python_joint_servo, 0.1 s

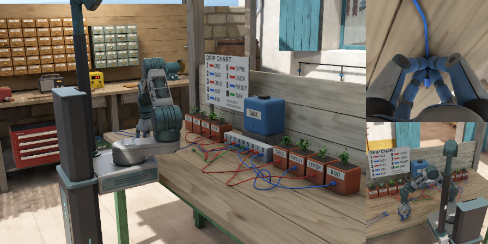R joints 18 -99 34 101 0 44 -88, 287 349 858, 1 1 -100, -98 20 0, 10, tips 0 -12 158, 14 0 158, 0 17 158, -15 0 158. Torso joints 588. Base. Camera -435 -1427 1466, 45 86 -24, 88 -48 -3
arm.servo_j([0.317, -1.720, 0.596, 1.763, 0.005, 0.773, -1.541])
arm.gripper.move(0.010)
arm.move_thumb(0.000, -0.012, 0.158)
arm.move_index(0.014, 0.000, 0.158)
arm.move_middle(0.000, 0.017, 0.158)
arm.move_ring(-0.015, 0.000, 0.158)
torso.move(0.588)
base.move(0.000, 0.000, 0.000)

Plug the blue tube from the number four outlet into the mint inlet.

arm.servo_j([0.314, -1.716, 0.615, 1.763, -0.001, 0.761, -1.538])
arm.gripper.move(0.005)
arm.move_thumb(0.000, -0.008, 0.157)
arm.move_index(0.009, 0.000, 0.157)
arm.move_middle(0.000, 0.016, 0.158)
arm.move_ring(-0.016, 0.000, 0.158)
